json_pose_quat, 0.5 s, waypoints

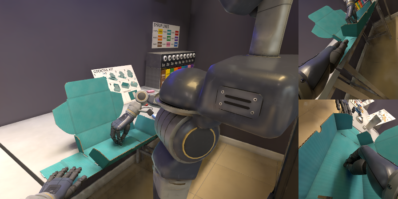R 532 50 896, 1 11 -99, 5 99 11, 0, tips 13 50 121, 21 46 124, 4 49 124, -13 51 122, -28 53 109. L 380 351 871, 30 -25 -92, -69 61 -39, 28, tips 55 -104 74, 27 -144 96, 4 -150 106, -18 -145 97, -40 -123 85. Base. Camera -110 499 1368, 68 -66 -31, -69 -72 4
{"right": {"position": [0.532, 0.050, 0.896], "rotation": [0.002, 0.024, 0.998, 0.053], "gripper": 0.000, "thumb": [0.013, 0.050, 0.121], "index": [0.021, 0.046, 0.124], "middle": [0.004, 0.049, 0.124], "ring": [-0.013, 0.051, 0.122], "little": [-0.028, 0.053, 0.109]}, "left": {"position": [0.380, 0.351, 0.871], "rotation": [0.085, -0.402, 0.894, -0.180], "gripper": 0.028, "thumb": [0.055, -0.104, 0.074], "index": [0.027, -0.144, 0.096], "middle": [0.004, -0.150, 0.106], "ring": [-0.018, -0.145, 0.097], "little": [-0.040, -0.123, 0.085]}, "base": [0.000, 0.000, 0.000]}

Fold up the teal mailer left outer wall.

{"right": {"position": [0.531, 0.046, 0.881], "rotation": [-0.001, 0.022, 0.999, 0.045], "thumb": [0.019, 0.075, 0.106], "index": [0.019, 0.032, 0.116], "middle": [0.005, 0.041, 0.120], "ring": [-0.013, 0.052, 0.122], "little": [-0.027, 0.053, 0.109]}, "left": {"position": [0.320, 0.328, 0.858], "rotation": [0.119, -0.542, 0.812, -0.182], "thumb": [0.056, -0.104, 0.074], "middle": [0.004, -0.153, 0.102]}}
